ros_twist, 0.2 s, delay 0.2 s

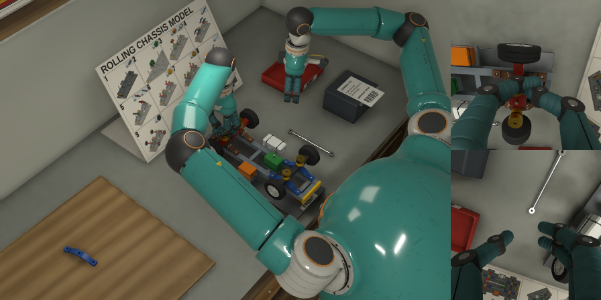R 484 -241 142, -1 0 -100, -53 85 0, 33, tips 0 -26 145, 12 24 146, -12 24 146. L 543 -15 119, 0 1 -100, 100 6 0, 0, tips 0 2 139, 12 10 135, -12 -19 149. Base. Camera -257 808 1315, 46 -49 -74, -73 -68 -1

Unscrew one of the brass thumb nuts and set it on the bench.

right_twist: {linear: {x: 0.000, y: 0.000, z: 0.000}, angular: {x: 0.00, y: 0.00, z: 0.00}}
right_gripper: {position: 0.032}
right_thumb: {thumb_x: 0.000, thumb_y: 0.000, thumb_z: 0.000}
right_index: {index_x: 0.000, index_y: 0.000, index_z: 0.000}
right_middle: {middle_x: 0.000, middle_y: 0.000, middle_z: 0.000}
left_twist: {linear: {x: -0.001, y: 0.001, z: -0.015}, angular: {x: 0.00, y: 0.00, z: 0.00}}
left_gripper: {position: 0.000}
left_thumb: {thumb_x: 0.000, thumb_y: 0.057, thumb_z: 0.039}
left_index: {index_x: 0.000, index_y: -0.043, index_z: 0.023}
left_middle: {middle_x: 0.000, middle_y: -0.047, middle_z: 0.032}
cmd_vel: {linear: {x: 0.000, y: 0.000}, angular: {z: 0.00}}
